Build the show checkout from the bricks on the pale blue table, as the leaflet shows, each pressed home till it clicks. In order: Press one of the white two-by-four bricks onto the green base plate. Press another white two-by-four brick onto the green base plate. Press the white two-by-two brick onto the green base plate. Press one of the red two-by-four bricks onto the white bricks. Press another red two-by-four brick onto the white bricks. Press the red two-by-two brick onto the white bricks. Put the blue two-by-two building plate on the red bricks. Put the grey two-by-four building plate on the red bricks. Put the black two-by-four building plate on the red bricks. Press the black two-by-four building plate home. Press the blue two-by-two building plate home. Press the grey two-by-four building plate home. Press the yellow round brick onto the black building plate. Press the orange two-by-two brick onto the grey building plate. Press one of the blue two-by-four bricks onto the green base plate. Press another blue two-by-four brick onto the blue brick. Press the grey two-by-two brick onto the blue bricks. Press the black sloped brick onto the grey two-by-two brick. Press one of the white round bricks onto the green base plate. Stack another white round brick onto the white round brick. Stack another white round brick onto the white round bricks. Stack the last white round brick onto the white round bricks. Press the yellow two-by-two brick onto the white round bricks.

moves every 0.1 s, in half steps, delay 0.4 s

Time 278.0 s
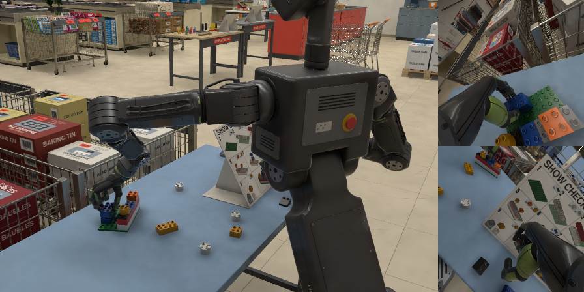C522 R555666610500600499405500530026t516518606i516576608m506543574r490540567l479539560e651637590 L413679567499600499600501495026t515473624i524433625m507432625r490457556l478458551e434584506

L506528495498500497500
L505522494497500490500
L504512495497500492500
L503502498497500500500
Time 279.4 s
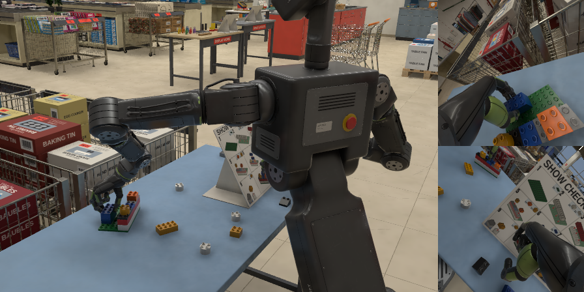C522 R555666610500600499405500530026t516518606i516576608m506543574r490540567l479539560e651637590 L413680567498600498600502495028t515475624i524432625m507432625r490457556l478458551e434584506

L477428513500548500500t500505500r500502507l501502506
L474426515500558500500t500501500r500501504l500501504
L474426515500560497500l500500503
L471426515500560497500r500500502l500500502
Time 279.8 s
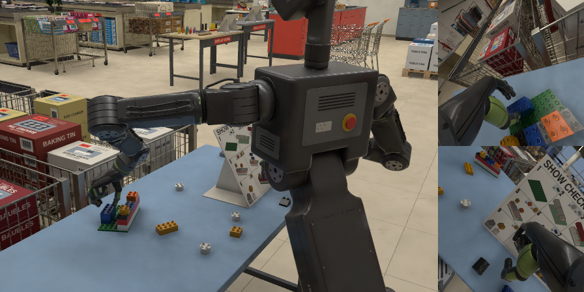C522 R555666610500600499405500530026t516518606i516576608m506543574r490540567l479539560e651637590 L411670568499600499599501485046t515483624i524423625m507422625r490459558l478459553e435581499

L474428515500560500500
L477436513500552500500r500500502
L482448509500542500500r500500502l500500501
L489468506500524500500i499500500
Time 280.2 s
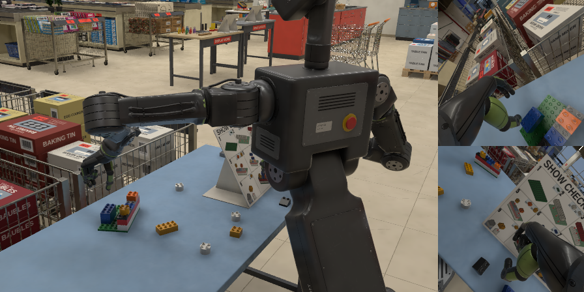C522 R555666610500600499405500530026t516518606i516576608m506543574r490540567l479539560e651637590 L405656571500600499586500450047t515484624i524423625m506422625r490460562l478460557e437577487

hold
L503498500500502500500l501501501
hold
L503498498
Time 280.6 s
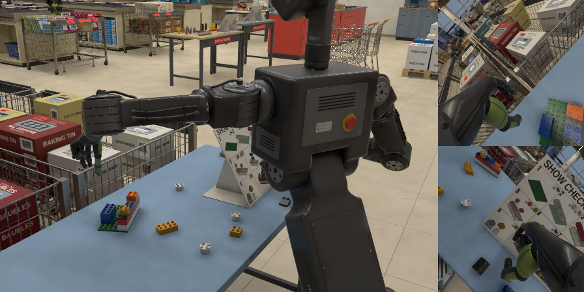C522 R555666610500600500405500530026t516518606i516576608m506543574r490540567l479539560e651637590 L400644574500600500564500423047t515484624i524423625m506422625r490460565l478460559e438576484

hold
hold
hold
L503498498
hold
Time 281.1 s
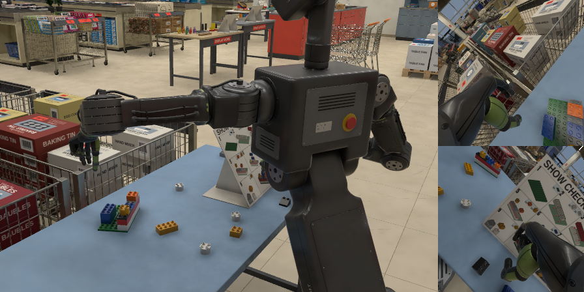C522 R555666610500600499405500530026t516518606i516576608m506543574r490540567l479539560e651637590 L400644574500600499563499422047t515484624i523423625m506422625r490460566l479461560e438576484

hold
L504498499
hold
B501499498
B502498490
B504495479
B507493467
B509490457
B511488448
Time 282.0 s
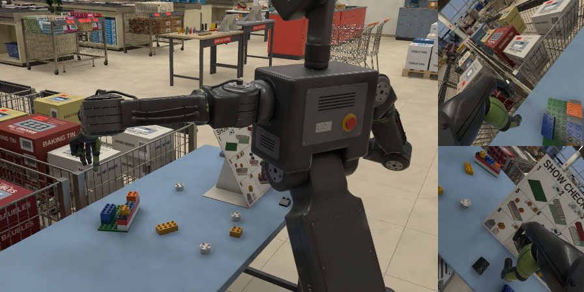C522 R557666611500600500405500532026t516518606i516576608m506543574r490540567l479539560e651637590 L402644578500600500561499421047t515484624i523423625m506422625r490460566l479461560e438576486

B512486440
B514484432
B515482427
B515482424
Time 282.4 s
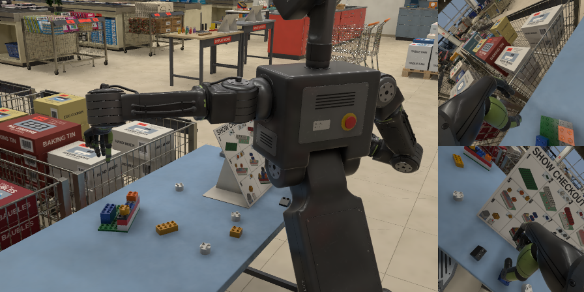C522 R568666616500600500409500542026t516518606i516576608m506543574r490540567l479539560e660637584 L410644601500600500552499414047t515484624i523423625m506422625r490460566l479461560e436576507

B515481421
B516481419
B516481421
B515482424
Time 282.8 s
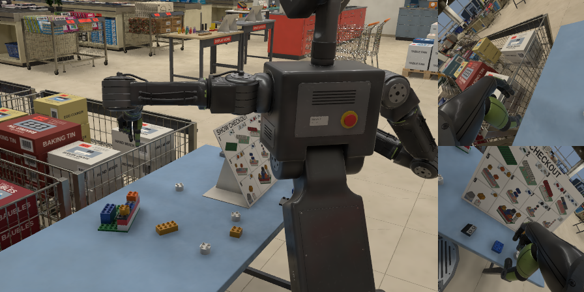C522 R594666623500600499422500563026t516518606i516576608m506543574r490540567l479539560e674637572 L437644647500600499530499404047t515484624i523423625m506422625r490460566l479461560e438576544

B514483428
B513484434
B512486441
B510488449
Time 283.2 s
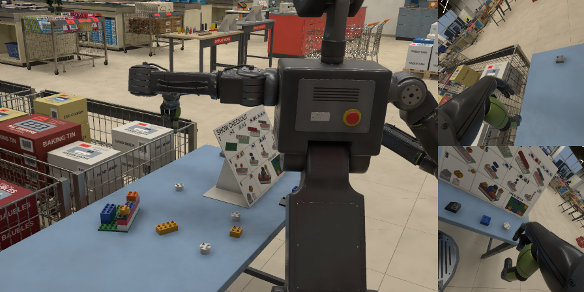C522 R617666624500600500437500578026t516518606i516576608m506543574r490540567l479539560e686637554 L468644679500600499509499400047t515484624i523423625m506422625r490460566l479461560e450576583

B508491459
B507493469
B505496480
hold
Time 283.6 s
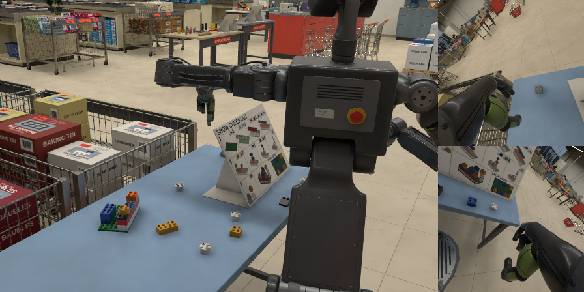C522 R637666620499600500452500588026t516518606i516576608m506543574r490540567l479539560e692637540 L500644701500600499491499400047t515484624i523423625m506422625r490460566l479461560e465576610

L499498498
hold
hold
hold
